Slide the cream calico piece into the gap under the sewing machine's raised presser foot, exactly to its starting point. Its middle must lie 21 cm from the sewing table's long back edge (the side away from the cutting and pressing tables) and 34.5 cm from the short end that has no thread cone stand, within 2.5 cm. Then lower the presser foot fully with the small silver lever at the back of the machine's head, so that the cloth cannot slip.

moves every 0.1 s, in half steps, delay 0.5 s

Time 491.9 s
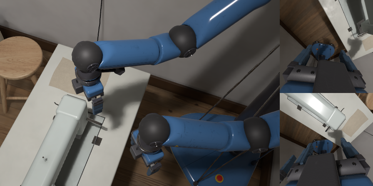C562 R481723358500600500454500589094e549689393 L523733315500600500454500589094e599699324

hold
R499506511499498501500 L497500506500502503500
R496516528496494504500 L492502512500506508500
R492528551493488507500 L485506525499512514500
R487538574490484509500 L477510534498518518500
R484548587488482511500 L473512541497520524500
R484550590488480514500 L472512544497522527500
R484550590488480514500 L472512544497522527500
R486550589488482514500 L471512543499522525500
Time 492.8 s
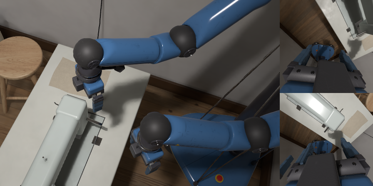C562 R481726362498600498451501587094e550692395 L522733317496600500457498590094e599700324

R486550589488480514500 L471512543499522525500
R484550590487480512500 L471512543497522527500
R484550590487480512500 L470510544497522527500
R484548590488480514500 L472512544499522525500
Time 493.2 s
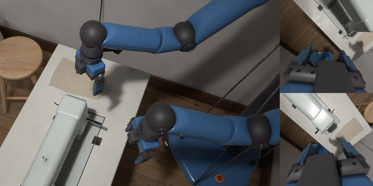C562 R477736381490599488439503579094e555702408 L516736326478597500473494596094e604705328

R486548589488482514500 L472510544499522525500
R486548589488482514500 L472510544497522527500
R487548587488482514500 L472510544497522527500
R487544584490482512500 L474510545499522525500
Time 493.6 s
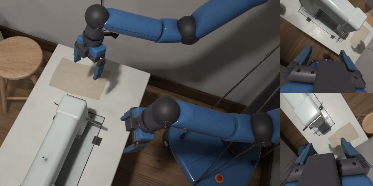C562 R474748401484596476427505568094e561709421 L509739336459591504491492599094e609709332

R488536570491484511500 L474508543499520525500
R491526549494490508500 L475510541499520525500
R496514528497494503500 L481508533499516520500
L488504522499512514500
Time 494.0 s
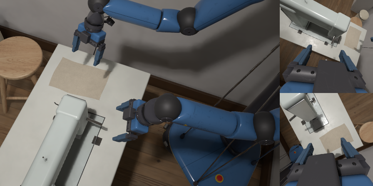C562 R471758419479591465418503558094e563711432 L504741345445583510508493599094e613712334

L492500512500506508500
L498500504500502503500
hold
hold
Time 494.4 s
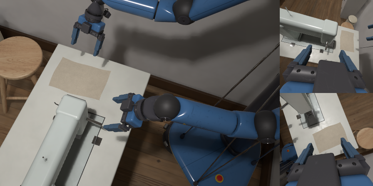C562 R468767435477587456412500547094e560708441 L497744355432570520526498596094e616714336

hold
R500504500 L500502500
R500514500e503516500 L501514499e500514500
R500528500e503534500 L501528499e500532500
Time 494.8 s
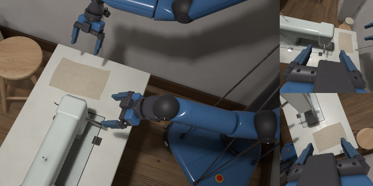C562 R468767435477587456411500547094e559707442 L496744358429567523530500595094e616714336

R500540500e503544500 L500540500e500542500
R500548500e500544500 L497548500e500542500
R500554500e500542500 L500554500e501542499
R500548500e500542500 L500546500e501542499
R500540500e503544500 L501540499e500542500
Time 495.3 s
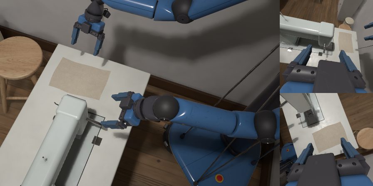C562 R468768435477587456412500547094e559708442 L496746358429567523530500595094e616715336

R500538500e503544500 L501540499e500542500
R503542500e503544500 L500542500e500542500
R500542500e503544500 L500540500e500542500
R500544500e501544499 L501542501e500544500
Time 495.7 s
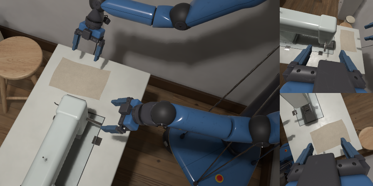C562 R468777435477587456412500547094e559717442 L496755358429567523530500595094e617725336

R500542500e501544499 L501542501e500542500
R500534500e503544500 L500536500e500542500
R500522500e503538500 L500522500e500536500
hold
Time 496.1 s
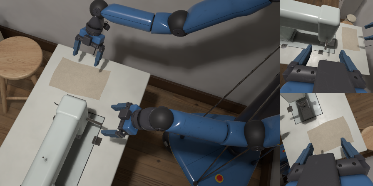C562 R468787435477587456412500547094e559727442 L496765358429567523530500595094e616734336

hold
hold
hold
hold
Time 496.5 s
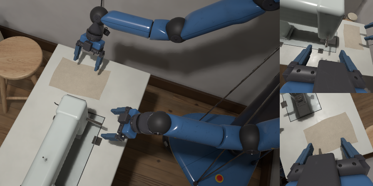C562 R468798435477587456412500547094e559737442 L496775358429567523530500595094e616744336

R500520500
R500542500
R497554500
R497556500501500501500
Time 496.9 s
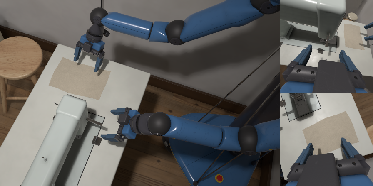C562 R468799435477587456412500547094e559739442 L496776358429567523530500595094e616746336

R500542500
R500526500
R500518500 L501500499
R500516500
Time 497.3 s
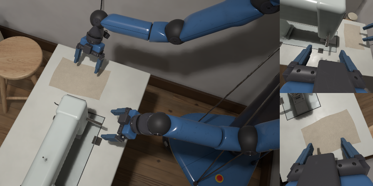C562 R468803435477587456411501547094e558738442 L496776358429567523530500595094e616746336

R500510500
hold
hold
hold
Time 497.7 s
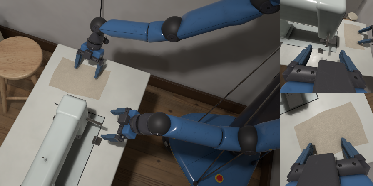C562 R468812435477587456411500546094e555735443 L496776358429567523530500595094e616746336

R505506482 L491500502500500500484
R506506462 L486498505500500500469
R507506442 L483498505
R508506431 L483500505500500500460
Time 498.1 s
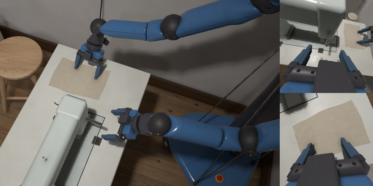C562 R468814435477587456411500546094e553733443 L496776358429567523530500595094e616746336

R509506427 L483498505500500500460
R511506428 L484498503500500500460
R511506428 L484500506
R509506427 L484498506
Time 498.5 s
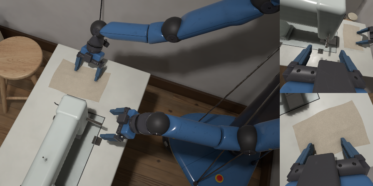C562 R468814432477587456411500547094e555736441 L494776358429567523530500595094e615745336

R508506428 L483498505500500500460
R509506430 L483500505500500500460
R509506438 L483498505500500500460
R507506445 L486498502500500500460
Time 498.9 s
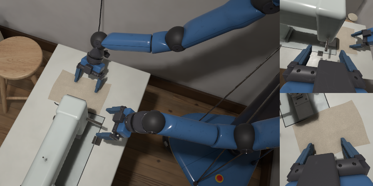C562 R470814416477587456411500547094e559740433 L491776359429567523530500595094e612743337

R507506451 L491498502500500500460
R506506456 L496500501500500500460
R508506458 L500502500
R506506459
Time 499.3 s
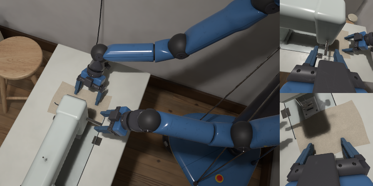C562 R471814403477587456411500546094e562743427 L488775360429567523530500595054e608740338

R505506461
R504506466
R504506480
hold
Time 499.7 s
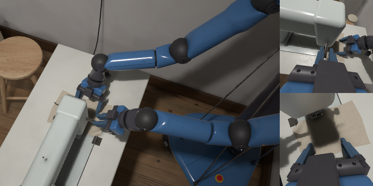C562 R472814390477587456411500546094e563743423 L485775361429567523530500595012e606738338

R501506499
hold
R503504500 L499502501
R503490503 L497512500
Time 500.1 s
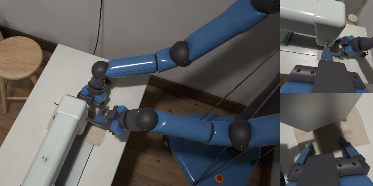C562 R473814383477587456411500546094e563743419 L485775361429567523530500595000e606739338

R505474509 L497522500
R513462526 L497526500
R523458546 L501526501
R530452562 L501526501
R533448572 L499528501
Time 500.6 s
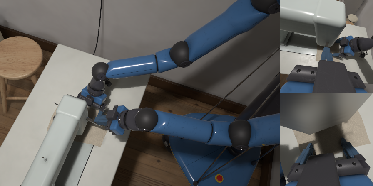C562 R473814381477587456411500546094e563743419 L485775361429567523530500595000e606738338

R535448574 L493528501
R532454568 L490526504
R524464551 L487524504
R517476533500500500500 L486524505
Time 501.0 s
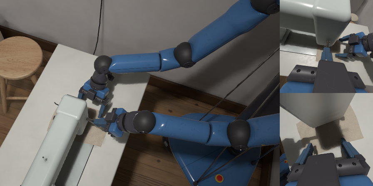C562 R476807387476587456412500547094e569747422 L485781361429567523531500595000e606738338

R508488517 L483520505
L486518505
L491510502
R500500500
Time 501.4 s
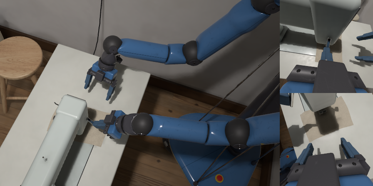C562 R483797401476587456412499547094e577752427 L484786361429567523531500595000e603736338

hold
hold
hold
L514494495500500500521
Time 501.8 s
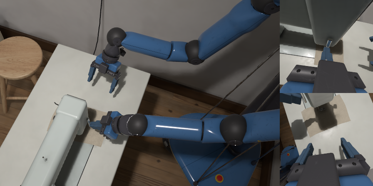C562 R486793407476587456412499547094e579752429 L480792363429567523531500595000e598730340

L532486490500500500540
L547472484500500500540
L556456481500500500540
L562450482500500500540
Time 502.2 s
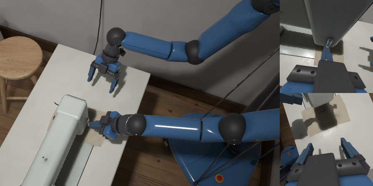C562 R486793407476587456412499547094e579752429 L480792363429567523531500595000e597729340

L559450484500500500540
L545460487500500500540
L529474490500500500540
L514486495500500500540
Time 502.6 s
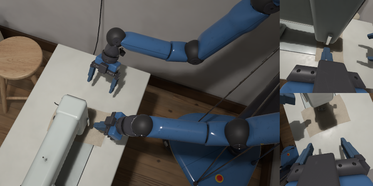C562 R485793407476587456412500547094e579752429 L486789361429567523531500595000e606738338

hold
L500500500
hold
hold
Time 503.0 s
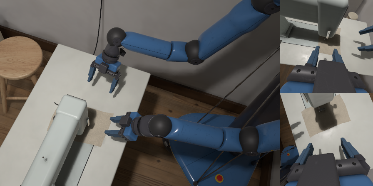C562 R486793407476587456412499547094e579752429 L498778357429567522530500595053e619747336

hold
hold
hold
hold
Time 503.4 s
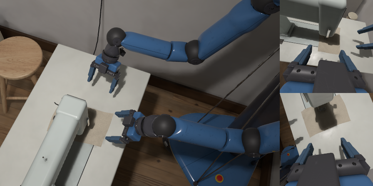C562 R486793407476587456412499547094e579752429 L500777356429567522530500595093e620748335

hold
hold
hold
hold
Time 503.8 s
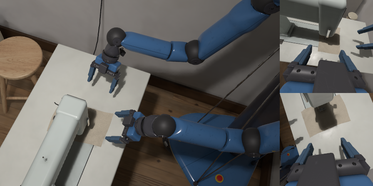C562 R486793407476587456412499547094e579752429 L500777356429567522530500595093e620748335

hold
hold
hold
hold
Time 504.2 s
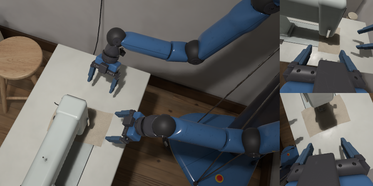C562 R486793407476587456412499547094e579752429 L500777356429567522530500595093e620748335

done
